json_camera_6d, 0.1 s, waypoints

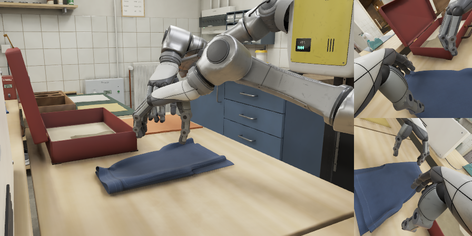R -27 -12 923, 4 98 21, -43 20 -88, 79, tips 11 4 134, 25 99 135, 7 99 135, -11 99 131. L -33 35 755, -14 90 41, 97 20 -10, 79, tips 11 -3 134, 25 -98 135, 6 -98 136, -12 -99 131. Base. Camera 311, -1 -97 -23
{"right": {"position": [-0.027, -0.012, 0.923], "rotation": [0.902, 0.055, -0.428, -0.429, 0.203, -0.880], "gripper": 0.079, "thumb": [0.011, 0.004, 0.134], "index": [0.025, 0.099, 0.135], "middle": [0.007, 0.099, 0.135], "ring": [-0.011, 0.099, 0.131]}, "left": {"position": [-0.033, 0.035, 0.755], "rotation": [0.177, -0.386, 0.905, 0.974, 0.202, -0.104], "gripper": 0.079, "thumb": [0.011, -0.003, 0.134], "index": [0.025, -0.098, 0.135], "middle": [0.006, -0.098, 0.136], "ring": [-0.012, -0.099, 0.131]}, "base": [0.000, 0.000, 0.000]}

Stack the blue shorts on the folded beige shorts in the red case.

{"right": {"position": [-0.030, -0.010, 0.917], "rotation": [0.878, 0.048, -0.477, -0.477, 0.181, -0.860], "gripper": 0.078, "thumb": [0.011, 0.004, 0.134], "index": [0.025, 0.098, 0.135], "middle": [0.007, 0.098, 0.135], "ring": [-0.011, 0.099, 0.131]}, "left": {"position": [-0.024, 0.035, 0.753], "rotation": [0.127, -0.386, 0.914, 0.983, 0.170, -0.065], "gripper": 0.079, "thumb": [0.011, -0.004, 0.134], "index": [0.025, -0.098, 0.135], "middle": [0.006, -0.098, 0.136], "ring": [-0.012, -0.099, 0.131]}, "base": [0.001, 0.000, 0.000]}
